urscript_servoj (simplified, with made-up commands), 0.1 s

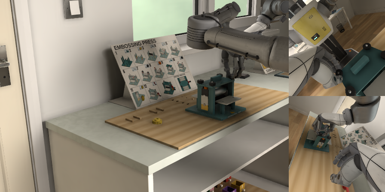R joints 89 88 -76 123 111 -50 -6, 565 -255 956, 1 0 -100, 51 86 1, 29, tips 15 28 134, 25 73 135, 7 73 135, -11 43 71. L joints 97 22 -69 79 132 -109 -107, 529 -50 914, 0 -1 -100, 98 -21 0, 16, tips 16 -35 134, 26 -67 135, 7 -66 135, -11 -47 60. Torso joints 555. Base. Camera -282 1229 1281, 69 -67 -29, -70 -71 -3
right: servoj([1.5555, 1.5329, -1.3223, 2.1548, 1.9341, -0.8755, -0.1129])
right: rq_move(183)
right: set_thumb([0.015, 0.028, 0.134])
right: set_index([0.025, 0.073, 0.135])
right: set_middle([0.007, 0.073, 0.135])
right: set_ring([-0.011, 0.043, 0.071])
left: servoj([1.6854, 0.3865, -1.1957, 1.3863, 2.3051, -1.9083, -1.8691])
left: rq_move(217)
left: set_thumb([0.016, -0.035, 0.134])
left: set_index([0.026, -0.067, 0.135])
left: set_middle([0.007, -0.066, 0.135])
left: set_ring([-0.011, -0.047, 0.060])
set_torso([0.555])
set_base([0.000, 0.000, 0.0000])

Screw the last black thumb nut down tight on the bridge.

right: servoj([1.5572, 1.5344, -1.3204, 2.1535, 1.9384, -0.8778, -0.1150])
right: set_index([0.026, 0.073, 0.135])
right: set_middle([0.007, 0.074, 0.135])
right: set_ring([-0.011, 0.043, 0.070])
left: servoj([1.6534, 0.3690, -1.1365, 1.3880, 2.2702, -1.9569, -1.8370])
left: rq_move(254)
left: set_thumb([0.015, -0.042, 0.132])
left: set_index([0.025, -0.063, 0.134])
left: set_middle([0.007, -0.063, 0.134])
left: set_ring([-0.011, -0.046, 0.061])
set_torso([0.553])
